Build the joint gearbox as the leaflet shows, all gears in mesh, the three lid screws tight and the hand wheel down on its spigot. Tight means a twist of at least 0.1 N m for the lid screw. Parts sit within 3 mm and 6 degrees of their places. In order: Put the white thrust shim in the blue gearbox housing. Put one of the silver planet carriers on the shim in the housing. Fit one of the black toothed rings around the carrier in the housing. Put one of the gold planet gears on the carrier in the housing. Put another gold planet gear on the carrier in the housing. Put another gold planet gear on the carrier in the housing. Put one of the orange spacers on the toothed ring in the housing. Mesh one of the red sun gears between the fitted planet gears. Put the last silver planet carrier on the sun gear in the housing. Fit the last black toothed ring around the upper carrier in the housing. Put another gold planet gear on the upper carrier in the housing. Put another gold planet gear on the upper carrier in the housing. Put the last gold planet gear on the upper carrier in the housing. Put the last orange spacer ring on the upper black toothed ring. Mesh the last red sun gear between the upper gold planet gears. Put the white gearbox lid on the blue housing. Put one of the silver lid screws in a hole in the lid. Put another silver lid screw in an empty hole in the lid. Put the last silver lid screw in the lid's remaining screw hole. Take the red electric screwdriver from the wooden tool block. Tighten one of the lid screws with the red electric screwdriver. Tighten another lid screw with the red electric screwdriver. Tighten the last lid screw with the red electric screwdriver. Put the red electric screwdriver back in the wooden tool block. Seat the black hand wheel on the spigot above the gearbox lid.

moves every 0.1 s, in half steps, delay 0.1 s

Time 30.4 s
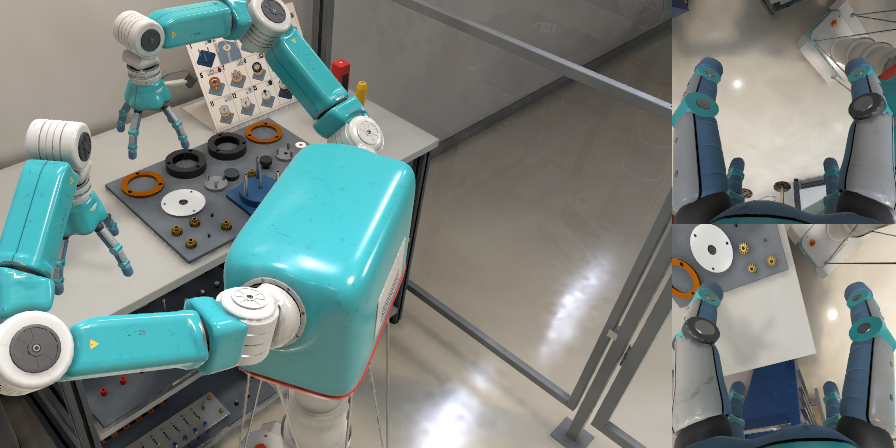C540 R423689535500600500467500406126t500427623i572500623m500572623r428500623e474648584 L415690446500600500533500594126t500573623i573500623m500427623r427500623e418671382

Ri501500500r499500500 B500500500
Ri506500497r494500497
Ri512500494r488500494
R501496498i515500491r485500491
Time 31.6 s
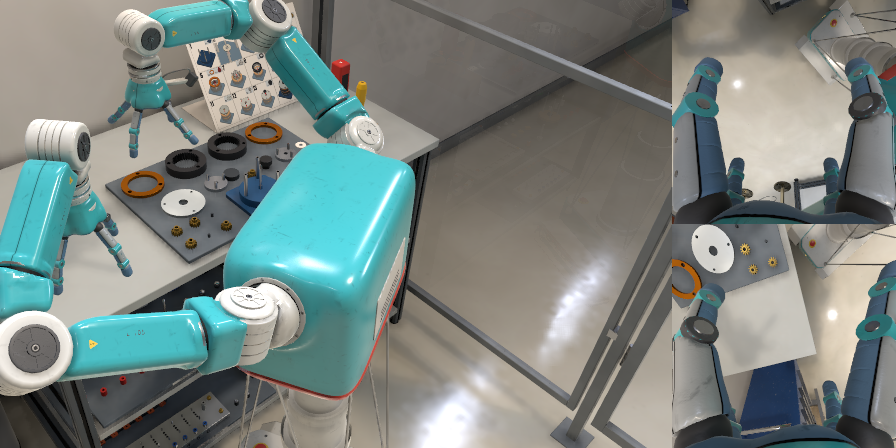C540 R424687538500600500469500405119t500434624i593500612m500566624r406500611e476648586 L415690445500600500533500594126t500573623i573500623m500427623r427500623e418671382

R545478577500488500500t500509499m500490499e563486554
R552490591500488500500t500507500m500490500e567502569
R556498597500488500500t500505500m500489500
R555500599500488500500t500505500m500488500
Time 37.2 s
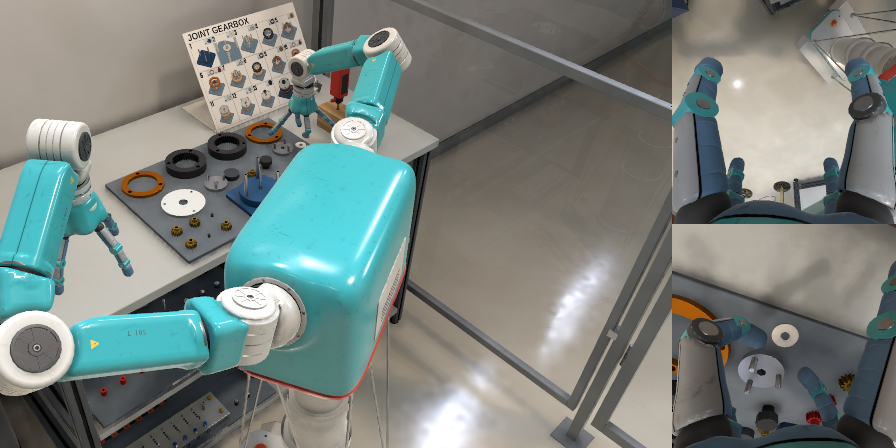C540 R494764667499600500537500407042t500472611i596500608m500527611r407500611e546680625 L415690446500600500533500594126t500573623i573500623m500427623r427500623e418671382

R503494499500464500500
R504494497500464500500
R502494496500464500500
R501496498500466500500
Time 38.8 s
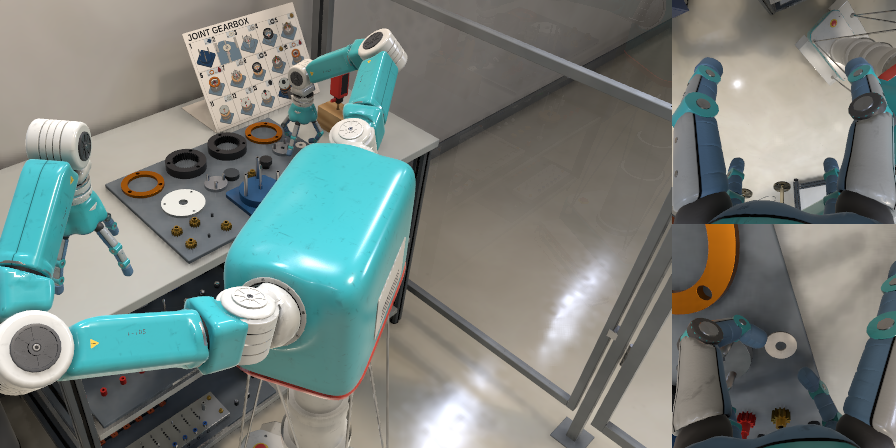C540 R495772666500600500594500465042t500472611i596500608m500527611r407500611e543681626 L415690446500600500533500594126t500573623i573500623m500427623r427500623e418671382

hold
hold
hold
R501494498
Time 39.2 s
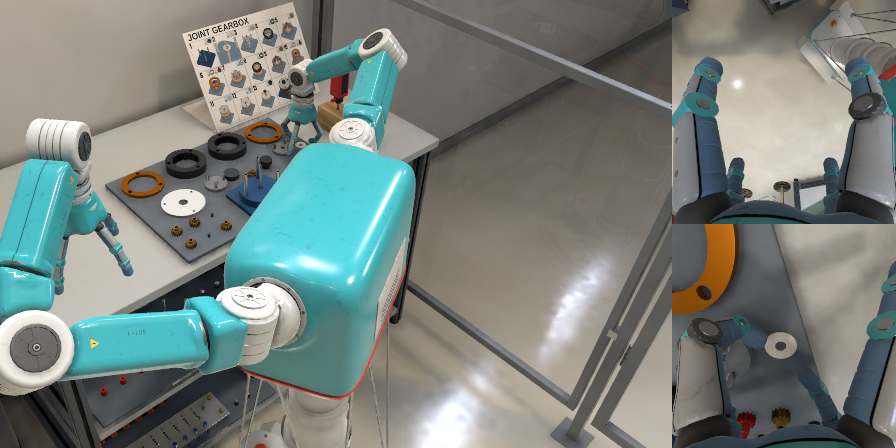C540 R495772666500600500593500465042t500472611i596500608m500527611r407500611e543681626 L415690446500600500533500594126t500573623i573500623m500427623r427500623e418671382

hold
hold
R502496501
R502500501
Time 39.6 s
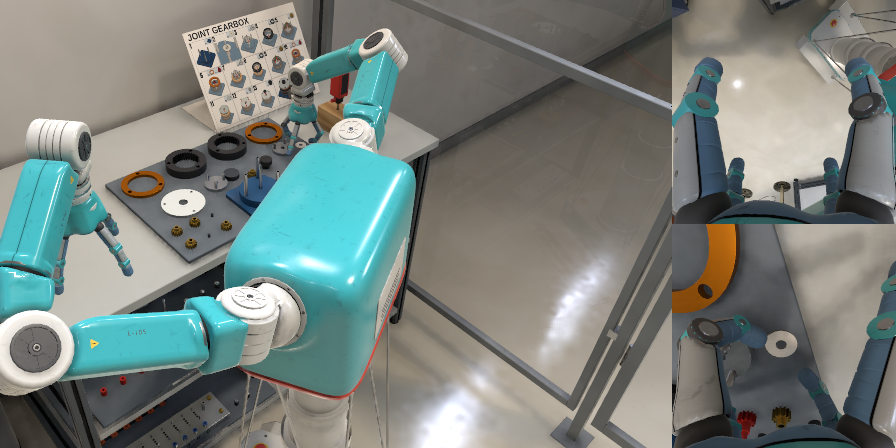C540 R495771666500600500593500465042t500472611i596500608m500527611r407500611e543681626 L415690446500600500533500594126t500573623i573500623m500427623r427500623e418671382

R500504500
R499508497
R499508497
R499508497
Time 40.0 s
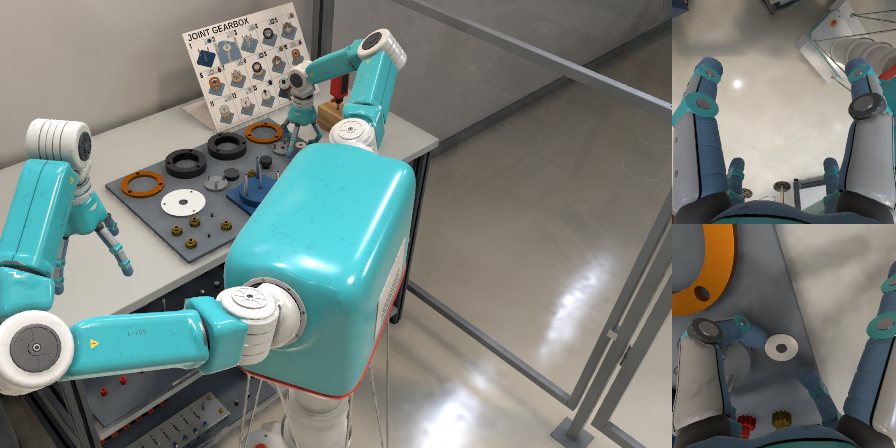C540 R494773665500600500593500465042t500472611i596500608m500527611r407500611e542682626 L415690446500600500533500594126t500573623i573500623m500427623r427500623e418671382

R499506497
R500506500
R500506500
R500506500
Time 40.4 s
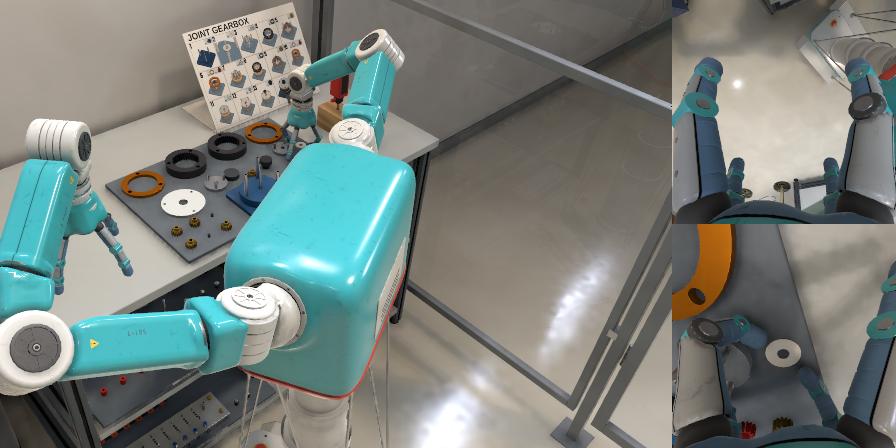C540 R494776665500600500593500464042t500472611i596500608m500527611r407500611e541682627 L415690446500600500533500594126t500573623i573500623m500427623r427500623e418671382

hold
hold
hold
hold
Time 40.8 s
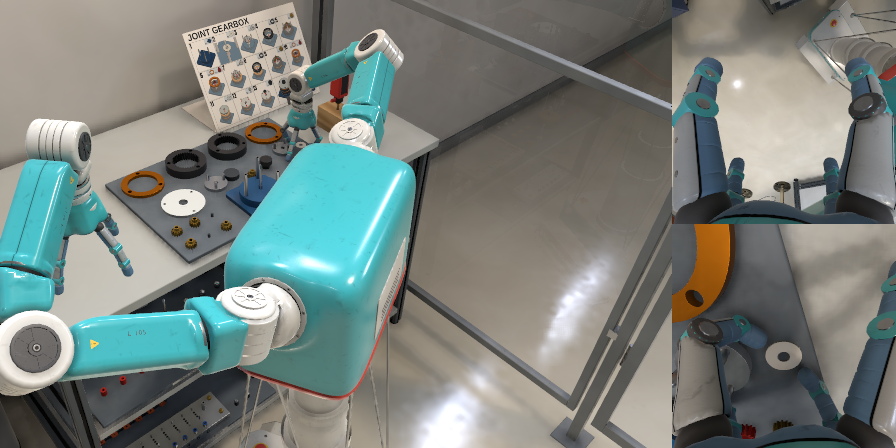C540 R494776665500600500593500464042t500472611i596500608m500528611r407500611e541682627 L415690446500600500533500594126t500573623i573500623m500427623r427500623e418671382

hold
Rt500501501m500500501
hold
Rt500504501m500497501
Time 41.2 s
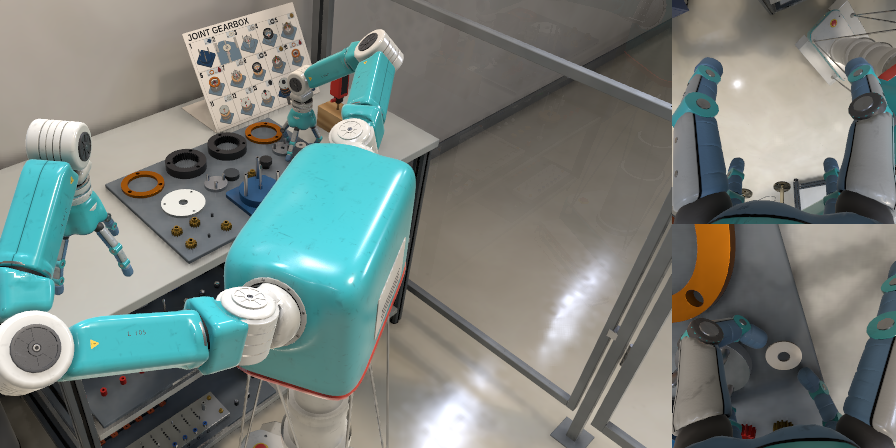C540 R494776665500600500593500464042t500472611i596500608m500528611r407500611e541682627 L415690446500600500533500594126t500573623i573500623m500427623r427500623e418671382

R503498499t500506500m500490500
Rm500492500
Rt500504500m500495500
Rt500503500m500496500
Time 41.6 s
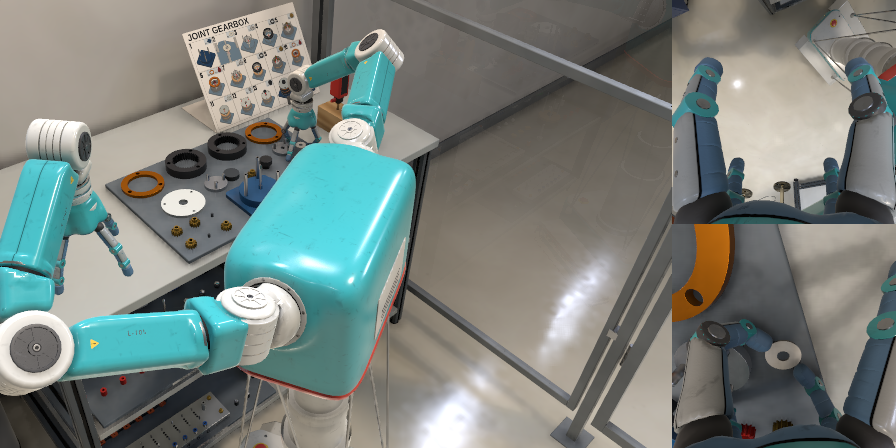C540 R494776665500600500593500464029t500478611i596500608m500521611r407500611e541682627 L415690446500600500533500594126t500573623i573500623m500427623r427500623e418671382

Rt500503500
Rt500503500
Rt500500499m500498499
Rt500502498i496500503m500494497r499500499
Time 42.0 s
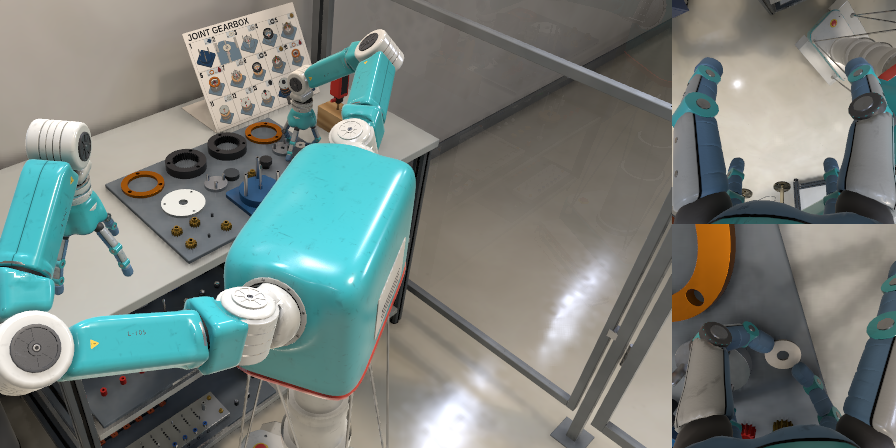C540 R494776665500600500593500464027t500479612i596500608m500520612r407500611e541682627 L415690446500600500533500594126t500573623i573500623m500427623r427500623e418671382

Ri495500504r502500501
R500492500t500504498i495500504m500494497r503500502
R500484500501498498500i495500504r503500502
R500478500i495500504m500494497r502500501
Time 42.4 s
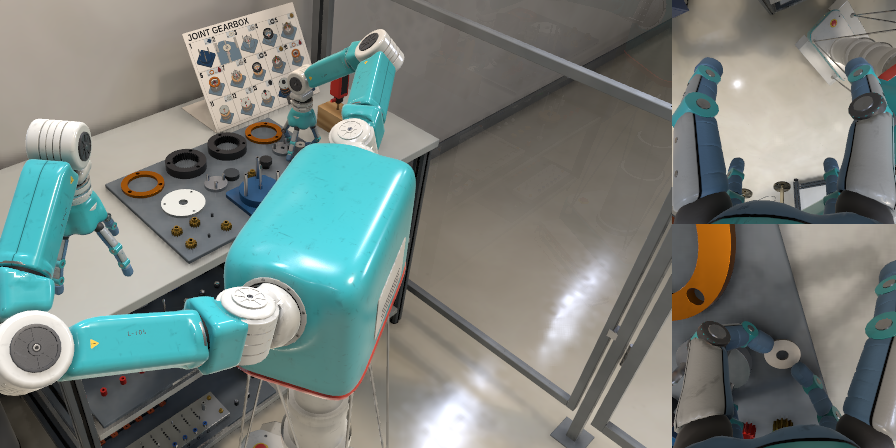C540 R494775665500600500594499465027t500479611i591500613m500519611r412500615e541682627 L415690446500600500533500594126t500573623i573500623m500427623r427500623e418671382

R500474500502500501500i494500504m500493497r501500501
R500454500i494500504
R503430499i494500504r500500499
R503416499i494500503r501500500
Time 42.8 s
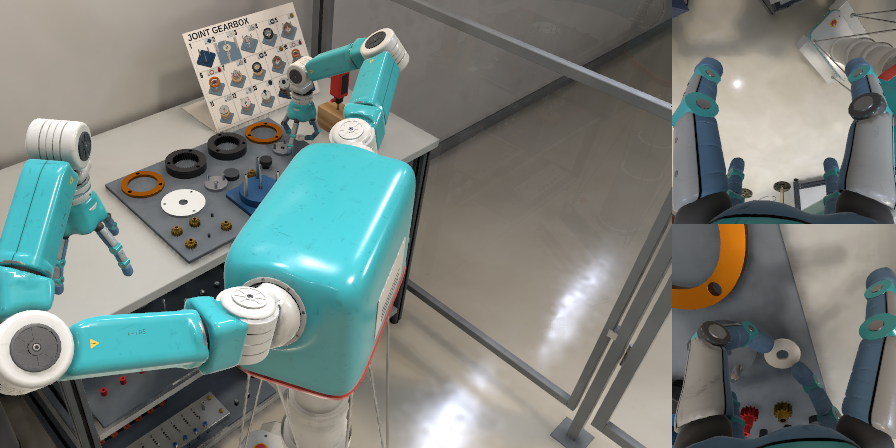C540 R494765665500600501594500465027t500479611i584500617m500519611r414500617e546680625 L415690446500600500533500594126t500573623i573500623m500427623r427500623e418671382

R503412499i494500503r501500501
R502410501i495500503r506500503
R499410497498496499500i495500502r506500503
R489430468498492499500i496500502r503500502
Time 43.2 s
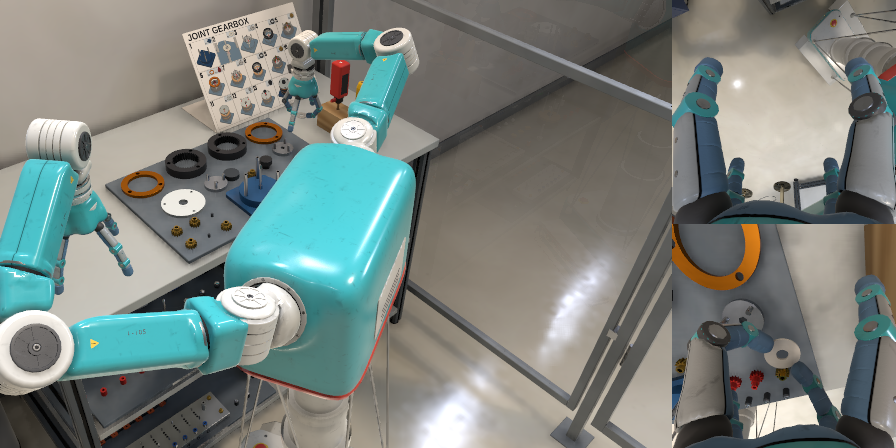C540 R494746665500600500594500466026t500479611i578500621m500519611r420500620e552678623 L415690446500600500533500594126t500573623i573500623m500427623r427500623e418671382

R476454433500488500500r503500502
R467474411500484500500
R462486402500484500500m500493496r501500500
R462494398500486500500
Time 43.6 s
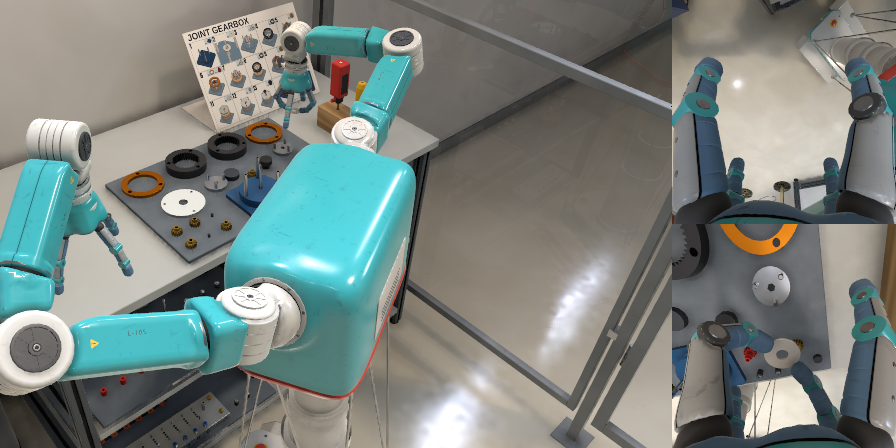C540 R487739647500600501597500477026t500479611i575500622m500519611r422500621e555678621 L415690446500600500533500594126t500573623i573500623m500427623r427500623e418671382

R463498396498486499500
R465500397498484499500r502500501
R465500397500484500500
R466498398499486502500
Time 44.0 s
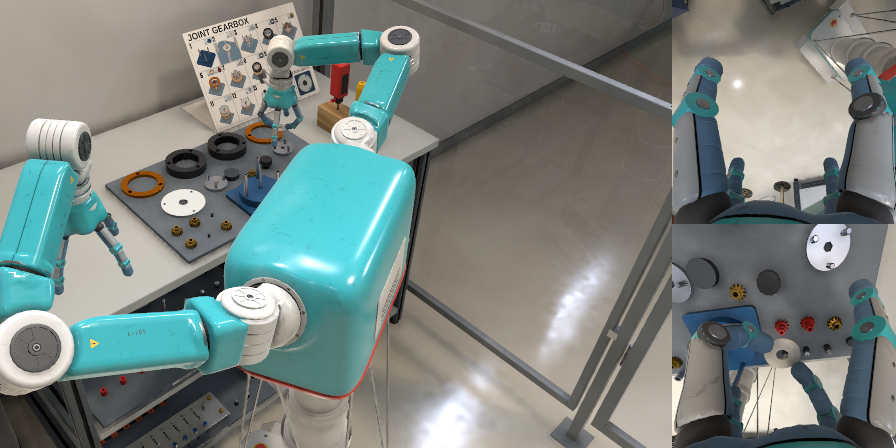C540 R479740624501600501599500488026t500479611i575500622m500519611r422500621e551677622 L415690446500600500533500594126t500573623i573500623m500427623r427500623e418671382

R466498398497486501500
R467500402498486499500
R469506412500486500500e439490511
R479520441499488502500e457490506
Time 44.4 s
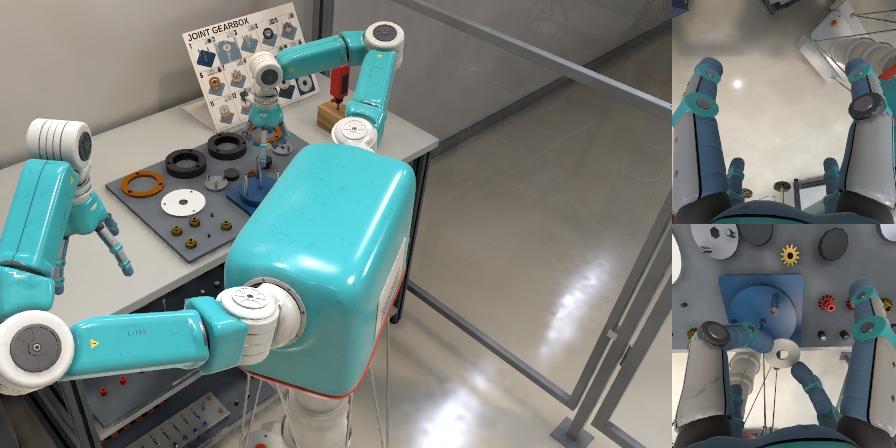C540 R472741603500600501600500499026t500479611i575500622m500519611r423500622e539675625 L415690446500600500533500594126t500573623i573500623m500427623r427500623e418671382

R490532471497492501500
R499528488498496499500
R499514497
R500506500
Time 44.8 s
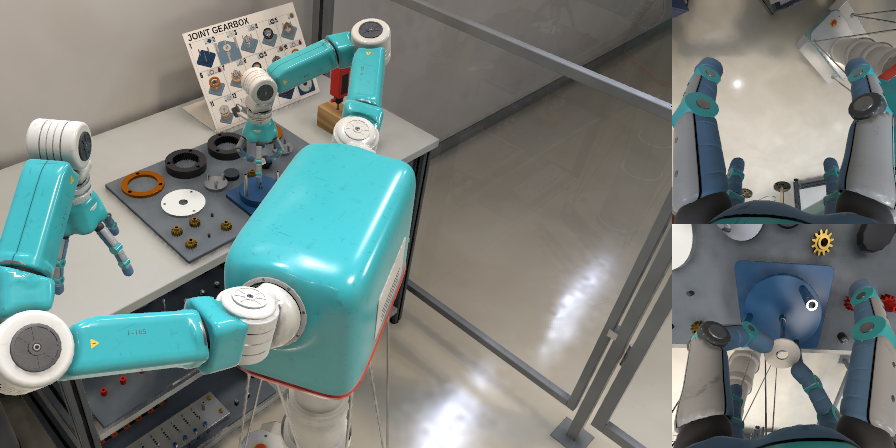C540 R470747599500600500600500503026t500479611i575500622m500519611r423500622e535675626 L415690446500600500533500594126t500573623i573500623m500427623r427500623e418671382

R500504500
hold
hold
hold
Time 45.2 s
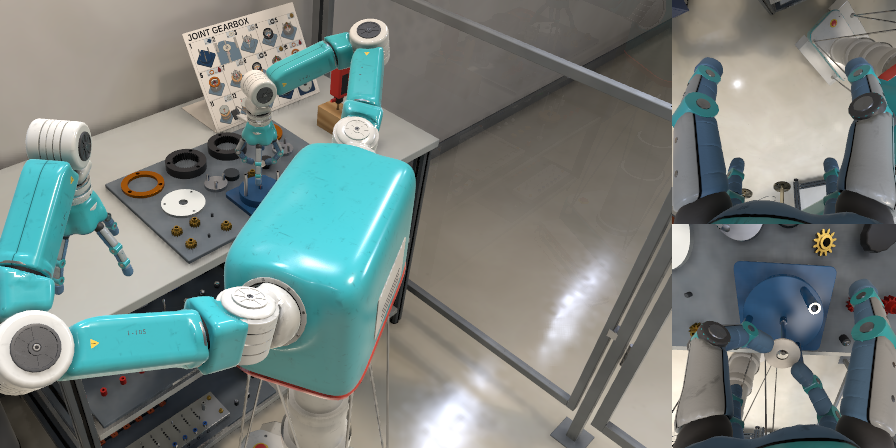C540 R470748599500600500600500503026t500479611i575500622m500519611r423500622e534676626 L415690446500600500533500594126t500573623i573500623m500427623r427500623e418671382

R503498499
R504502500
R504506500
R503508499
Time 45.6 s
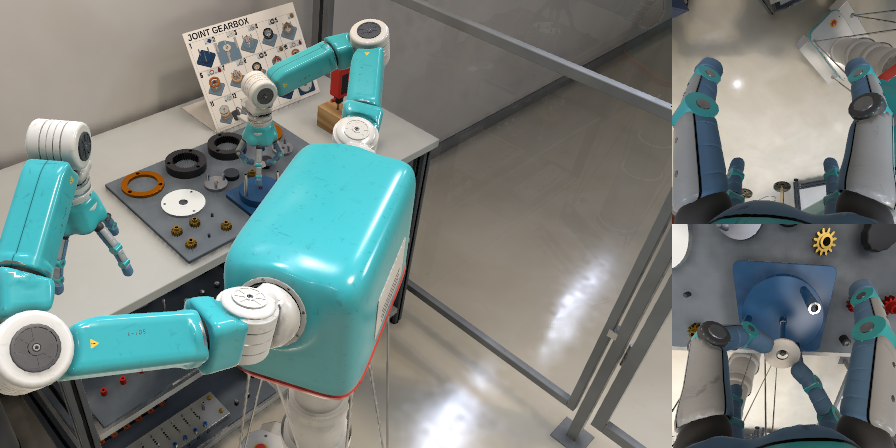C540 R470749599500600500600500503026t500479611i575500622m500519611r423500622e535676626 L415690446500600500533500594126t500573623i573500623m500427623r427500623e418671382

R501508498
R500508500
R500508500
R500508500
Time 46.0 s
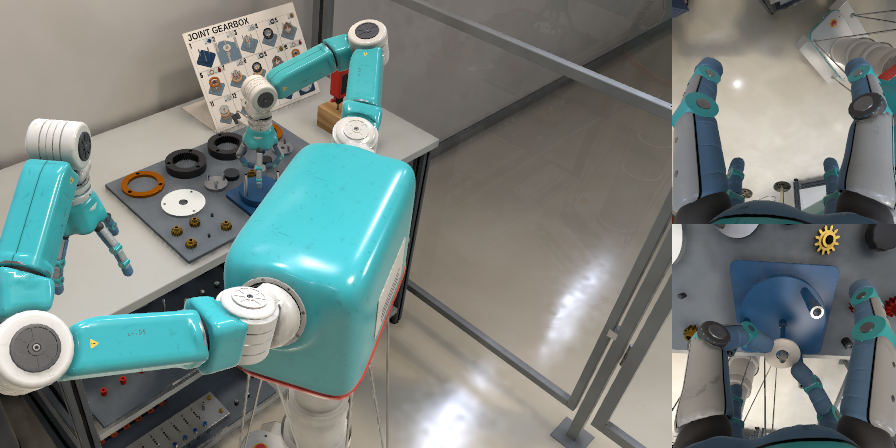C540 R470751599500600500600500503027t500479611i575500622m500519611r423500622e534676626 L415690446500600500533500594126t500573623i573500623m500427623r427500623e418671382

R501508498
R501508498
R501508498
R502508501
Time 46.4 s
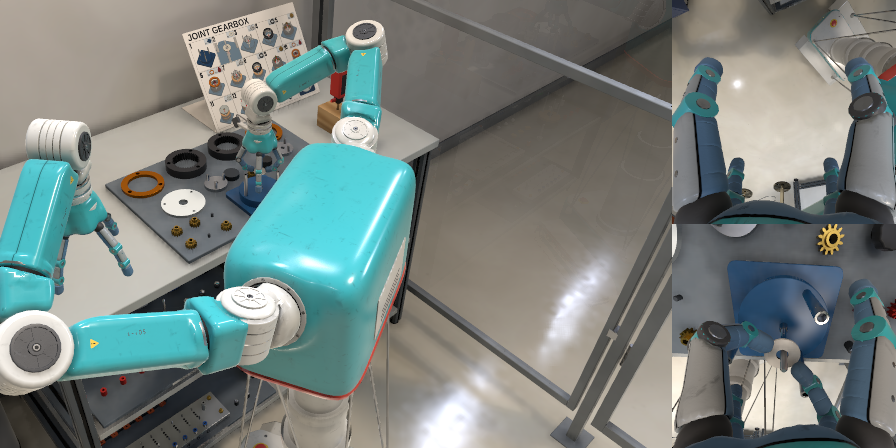C540 R470754599500600500600500503027t500479611i575500622m500519611r423500622e533677627 L415690446500600500533500594126t500573623i573500623m500427623r427500623e418671382

R502508501
R502508501
R502508501
R500508500
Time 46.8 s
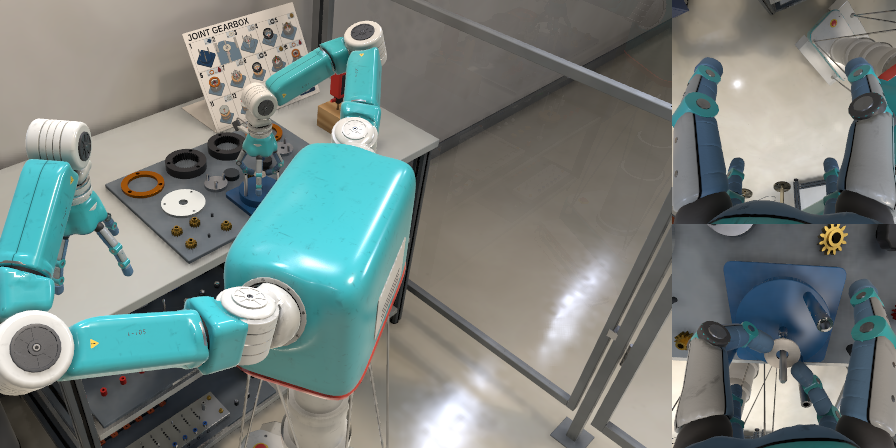C540 R470757599500600500600500503027t500479611i575500622m500519611r423500622e532677627 L415690446500600500533500594126t500573623i573500623m500427623r427500623e418671382

R501508498
R501506498
R501506498
R503508499
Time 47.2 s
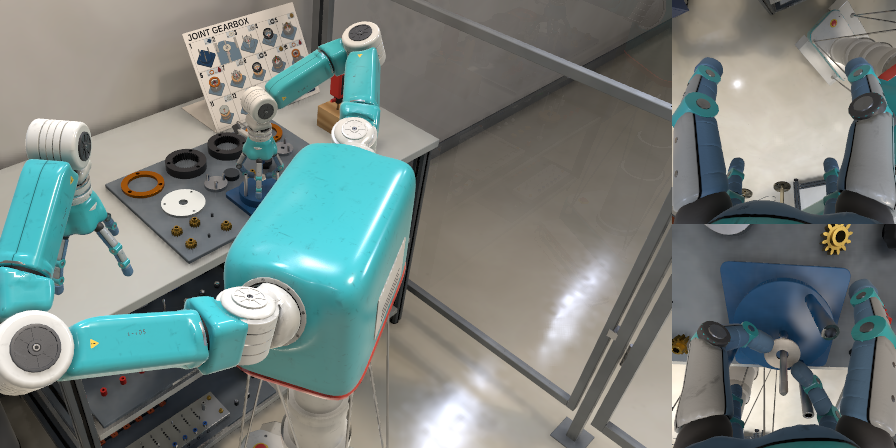C540 R470759599500600500600500503027t500479611i575500622m500519611r423500622e531678627 L415690446500600500533500594126t500573623i573500623m500427623r427500623e418671382

R502508501
R502508501
R500508500
R500508500
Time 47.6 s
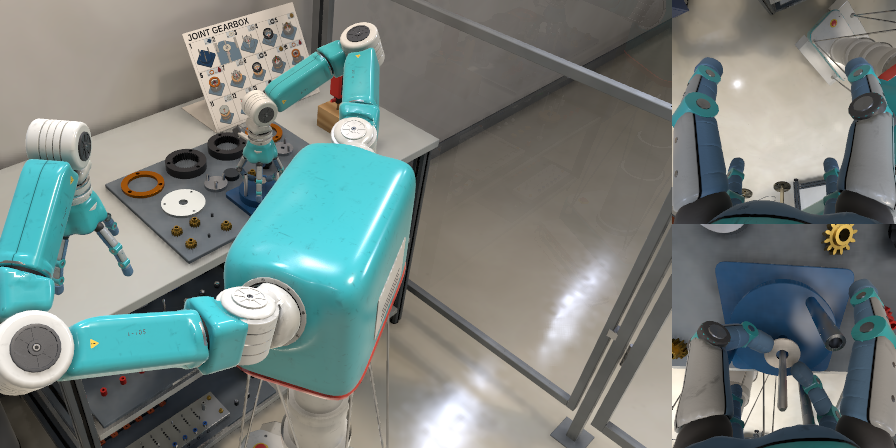C540 R470762599500600500600500503026t500479611i575500622m500519611r423500622e530679627 L415690446500600500533500594126t500573623i573500623m500427623r427500623e418671382

R502508501
R503508499
R501506498
R501504498
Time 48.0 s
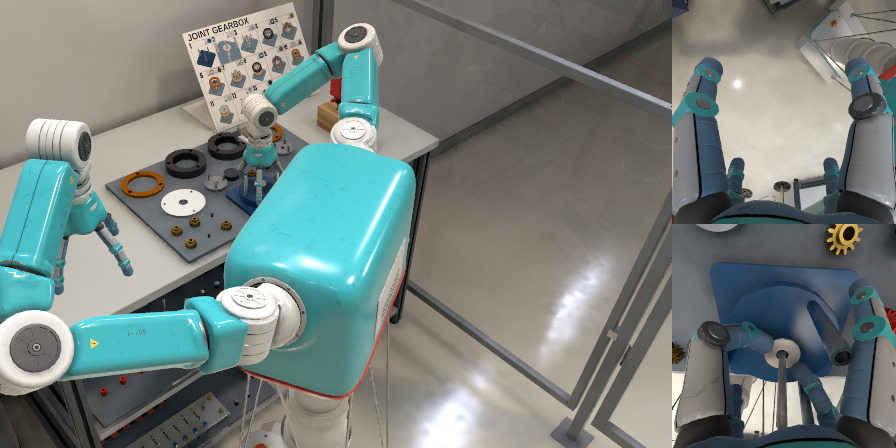C540 R470764599500600500600500503026t500479611i575500622m500519611r423500622e529679628 L415690446500600500533500594126t500573623i573500623m500427623r427500623e418671382

R500504500
R498506499
R499506497
R500494500 L500498500
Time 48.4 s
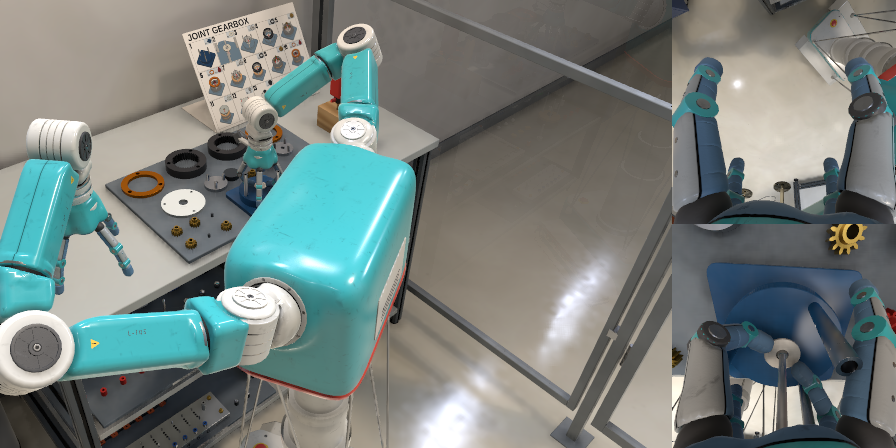C540 R470765599500600501600500502026t500479611i576500622m500519611r423500622e529680628 L415690446500600500533500594126t500573623i573500623m500427623r427500623e418671382

hold
hold
hold
hold
hold
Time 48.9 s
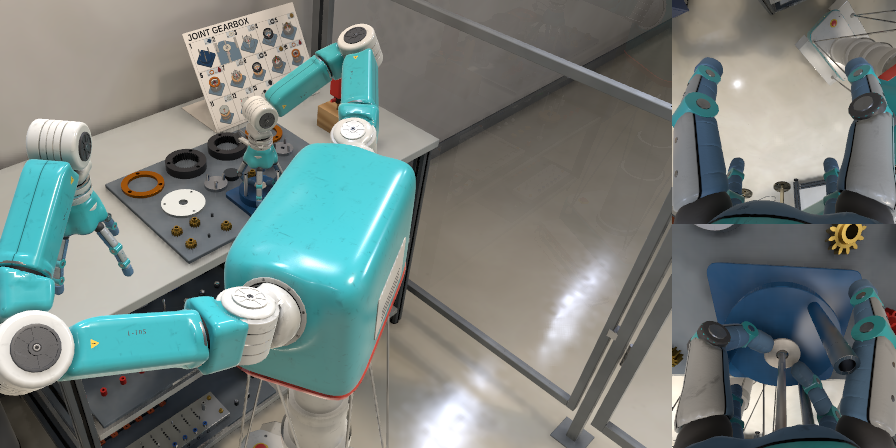C540 R470765599500600500600500502026t500479611i575500622m500519611r423500622e529680628 L415690446500600500533500594126t500573623i573500623m500427623r427500623e418671382

R498496499t500502499m500496498
Rt500501500m500499500
Rt500498500m500502500
Rt500497500m500503500
Rt500495500m500505500
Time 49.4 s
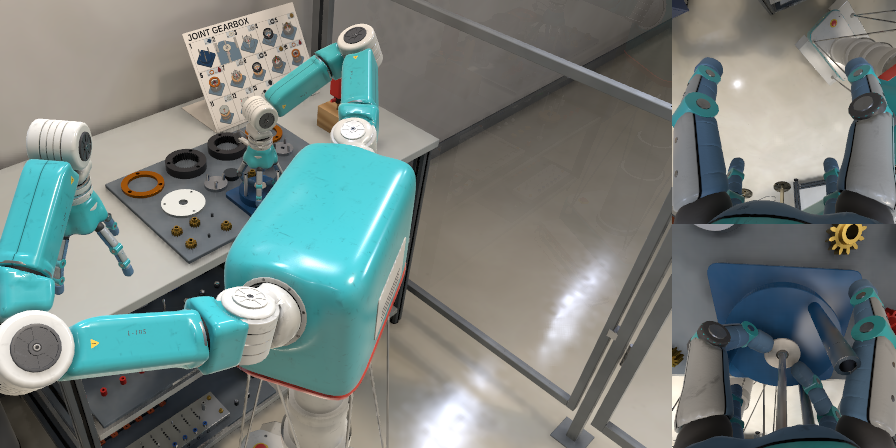C540 R470765599500600500600500502029t500477611i575500622m500520611r423500622e529680628 L415690446500600500533500594126t500573623i573500623m500427623r427500623e418671382

R498496499500498500500t500494500i505500498m500508500r494500497
Rt500496500i510500495r489500493
Ri517500490r486500491
Ri515500490r487500491
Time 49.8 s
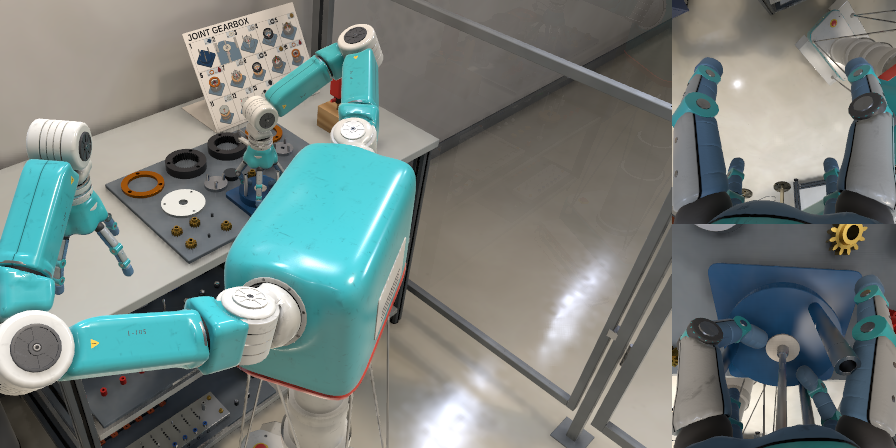C540 R470765599499600500600501502041t500472611i584500618m500527611r415500617e529680628 L415690446500600500533500594126t500573623i573500623m500427623r427500623e418671382

Ri513500490
R501480498i510500491r494500495
R501450498i509500491
R503430499i505500495
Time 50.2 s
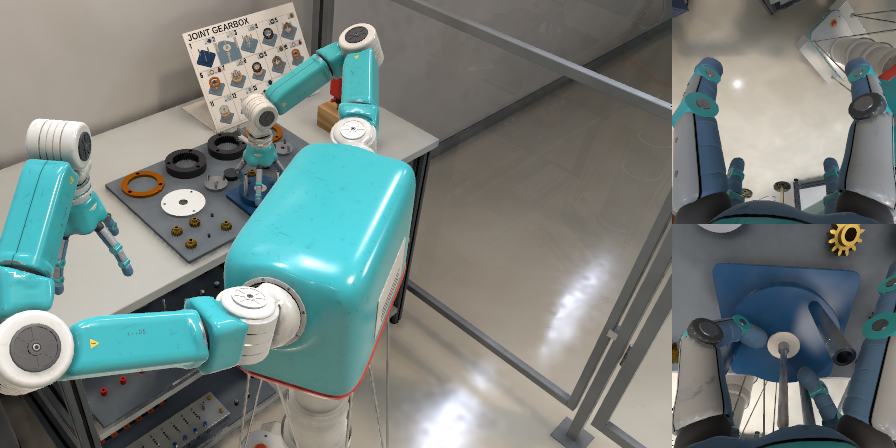C540 R470760599500600500600500503043t500472611i598500606m500528611r405500610e531679627 L415690446500600500533500594126t500573623i573500623m500427623r427500623e418671382

R503422499i499500501r498500499
R503426499i497500503
R502438501
R502460501
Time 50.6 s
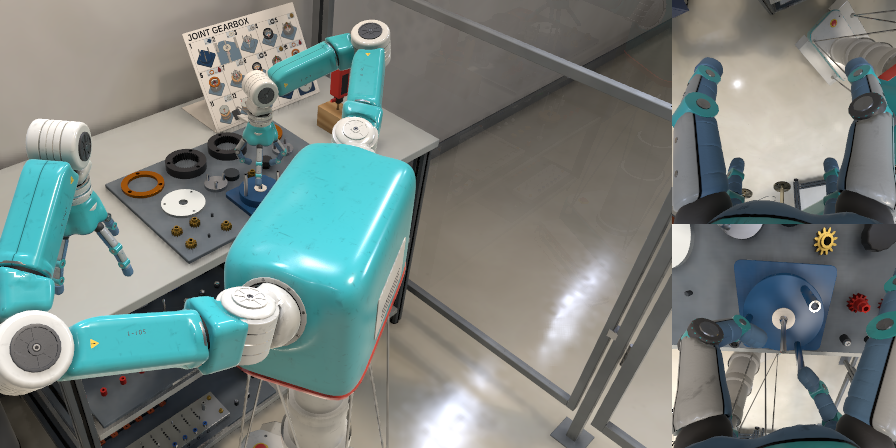C540 R470745599500600500600500503043t500472611i598500607m500528611r404500608e536676626 L415690446500600500533500594126t500573623i573500623m500427623r427500623e418671382

R501482498
R500494500
hold
hold
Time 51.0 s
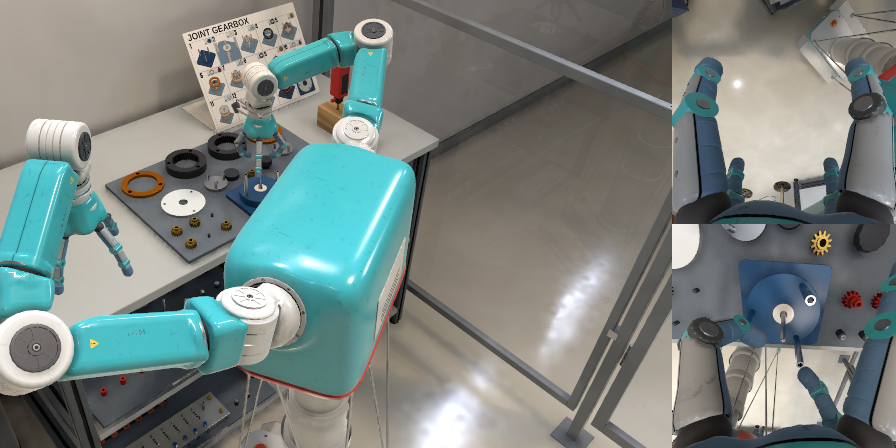C540 R470743599500600500600500503043t500472611i597500608m500528611r404500608e536675626 L415690446500600500533500594126t500573623i573500623m500427623r427500623e418671382

Rt500499502i498500502m500502502r501500501
Rt500490508i493500506m500511508r507500505
Rt500477512i485500511m500528513r515500511
Rt500462510i480500513m500537510r520500513
Ri482500510m500533504r517500510
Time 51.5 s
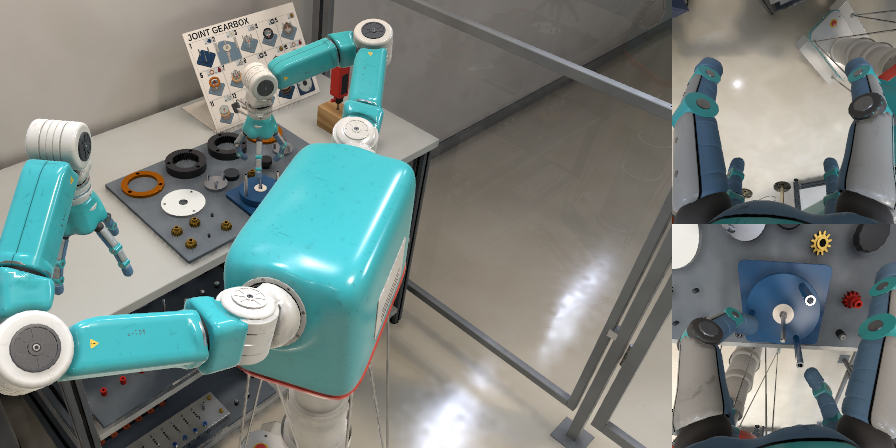C540 R470743599500600500600500503089t500449624i584500618m500552624r416500617e536675626 L415690446500600500533500594126t500573623i573500623m500427623r427500623e418671382

Rt500479500m500521499
Rt500490498
hold
Rt500498499
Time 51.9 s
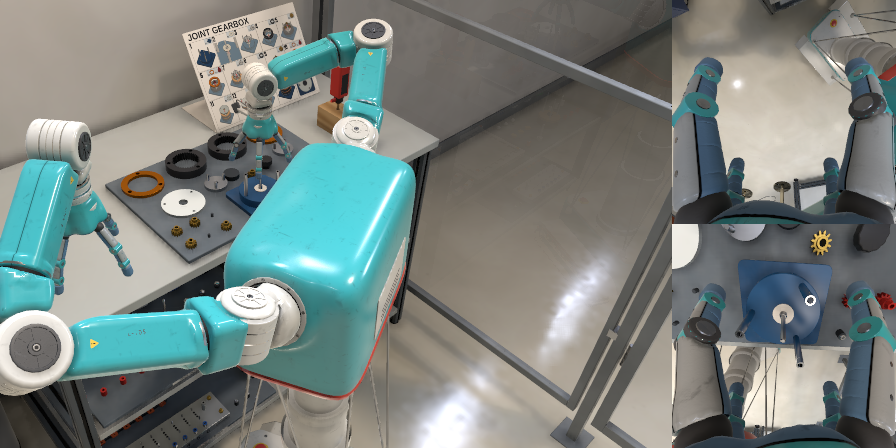C540 R470743599500600500600500503126t500428624i573500623m500573623r426500623e536675626 L415690446500600500533500594126t500573623i573500623m500427623r427500623e418671382

R503488512t500508500i491500500m500491500r509500500
R509472537t500512500i488500500m500488500r513500500
R514468564t500511500i489500500
R517480586t500508499i490500499m500490499r510500499
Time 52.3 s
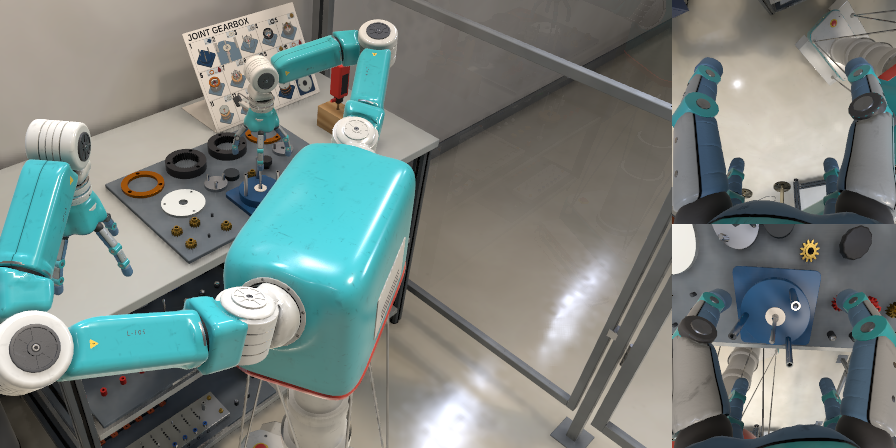C540 R472739607500600500600500503110t500438624i562500624m500562624r438500624e542676625 L415690446500600500533500594126t500573623i573500623m500427623r427500623e418671382

R519492595t500506500i489500500m500490500r511500500
R521498601500498500500t500505500i489500500m500489500r512500500
R522498603t500505500i490500500m500489500r511500500
R520498602t500506500i495500500m500496500r505500500
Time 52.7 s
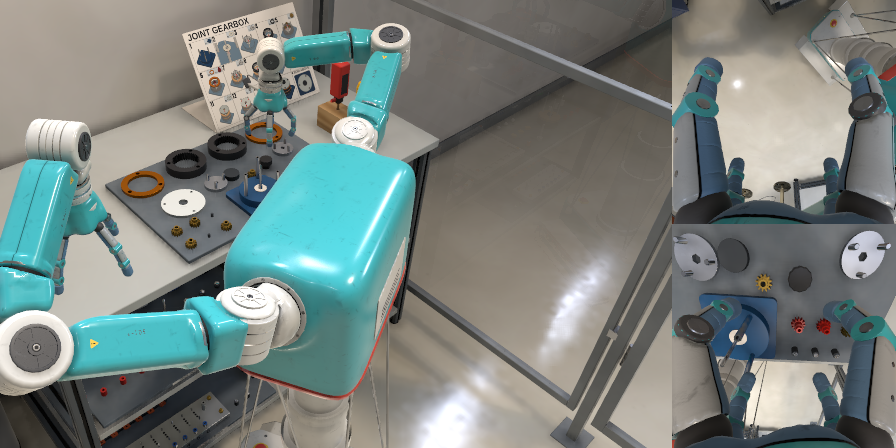C540 R476739629500600499600500504092t500445624i550500623m500550623r451500623e548677623 L415690446500600500533500594126t500573623i573500623m500427623r427500623e418671382

R516498601t500508500i496500500m500496500r504500500
R517498599t500498500
R517506590t500501500i491500499m500491499r510500499
R514522573t500503500i499500500m500498500r501500500
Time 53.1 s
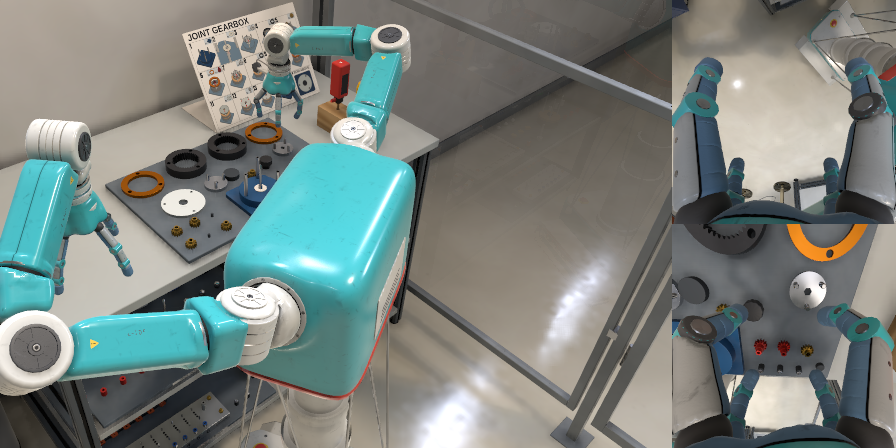C540 R480740651500600499600500504084t500448624i545500623m500545623r456500623e547677624 L415690446500600500533500594126t500573623i573500623m500427623r427500623e418671382

R512538550503498499500
R508552519t500504499m500503500
R504560502t500502500
R504564497t500501500
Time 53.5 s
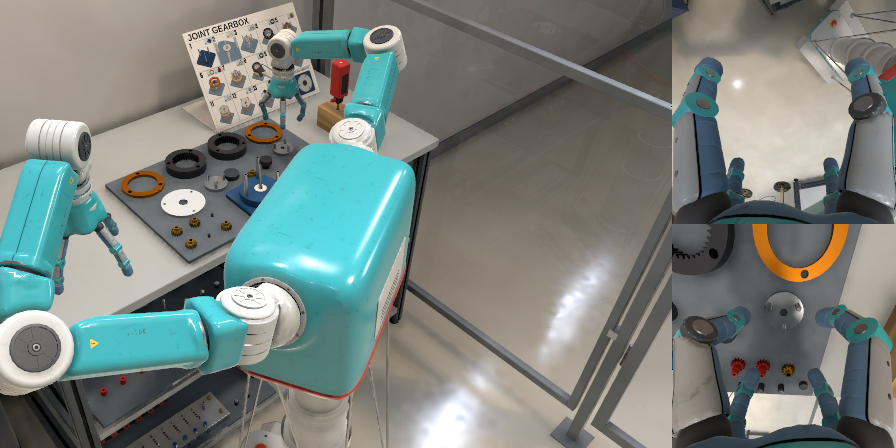C540 R481751657501600500600499505078t500454623i545500623m500545623r455500623e544679625 L415690446500600500533500594126t500573623i573500623m500427623r427500623e418671382

R501558498r499500500
R501550498
R500532500e486500502
R500512500
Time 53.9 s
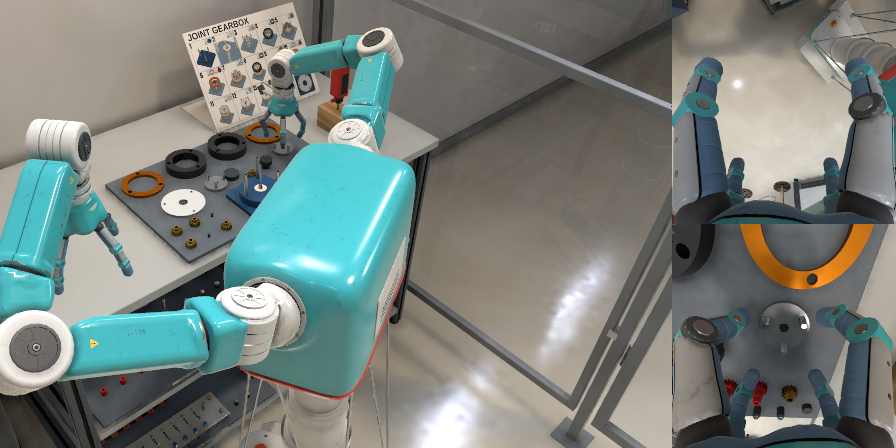C540 R481763657501600500600499505079t500454623i546500623m500546623r455500623e540680626 L415690446500600500533500594126t500573623i573500623m500427623r427500623e418671382

hold
hold
hold
R507518499
R510540498
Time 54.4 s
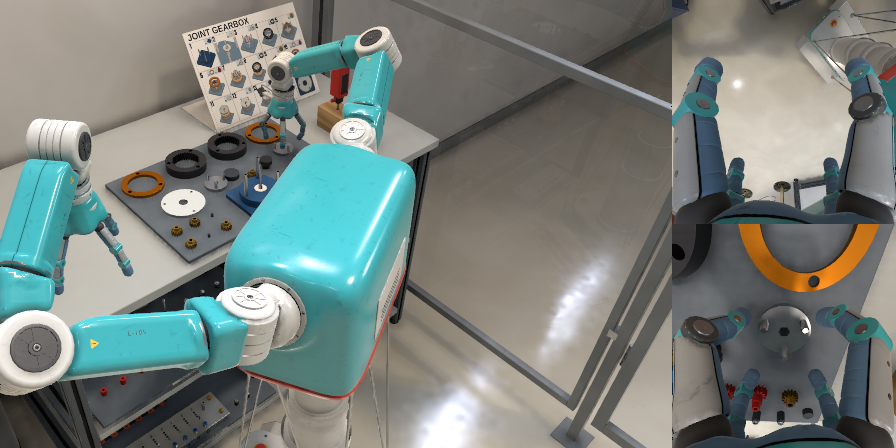C540 R481764657500600500600500505079t500454623i546500623m500546623r455500623e540681627 L415690446500600500533500594126t500573623i573500623m500427623r427500623e418671382

R505542498
R502534501
R500516500
R501502498
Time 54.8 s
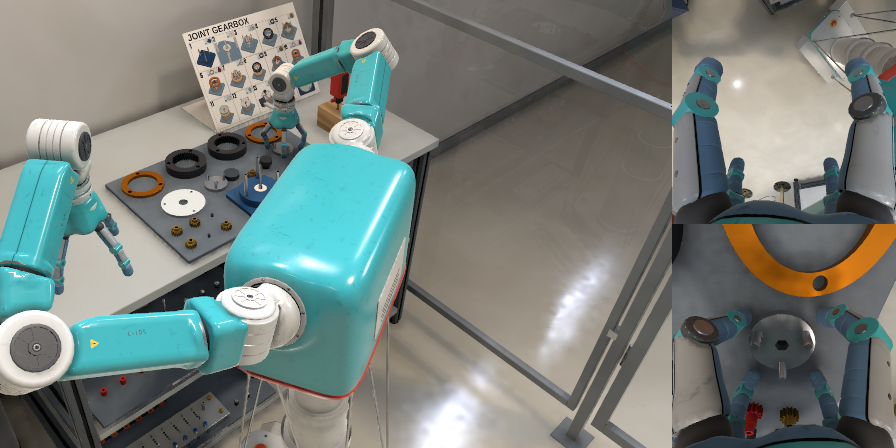C540 R482773657501600500600499505079t500454623i546500623m500546623r454500623e537682627 L415690446500600500533500594126t500573623i573500623m500427623r427500623e418671382

R501498498499500502500
Rt500504500i496500500m500496500r504500500
Rt500512500i488500500m500488500r512500500
Rt500512500
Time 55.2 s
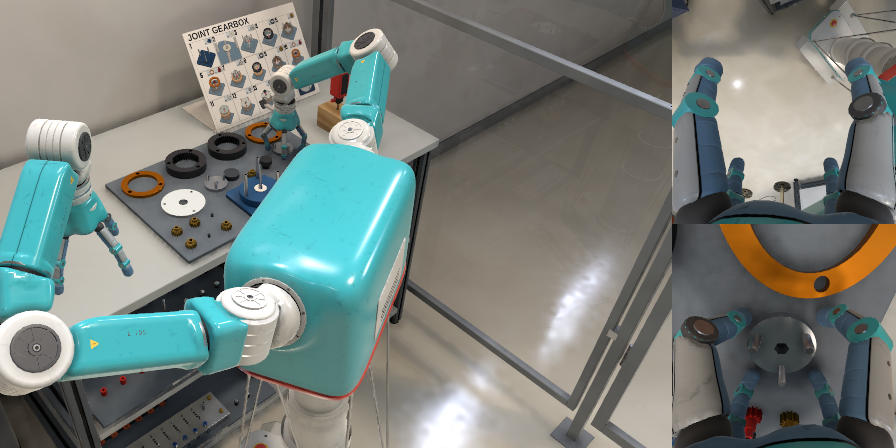C540 R482773657500600500600500505075t500456623i545500623m500545623r456500623e538682627 L415690446500600500533500594126t500573623i573500623m500427623r427500623e418671382

Rt500501500i495500500m500496500r504500500
Rt500501499i497500499m500498499r502500499
Rt500505498i492500498m500492498r507500498
R500494500t500510497i486500496m500486496r513500496
R500466500
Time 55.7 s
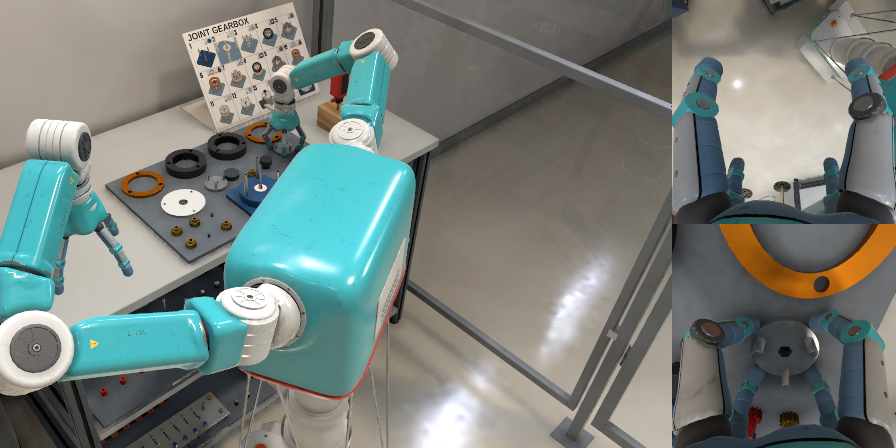C540 R482773657500600500600500505059t500464623i537500623m500536622r465500622e538682627 L415690446500600500533500594126t500573623i573500623m500427623r427500623e418671382

R499434502t500512497i483500496m500484496r516500496
R500416500
R501412498
R503412499
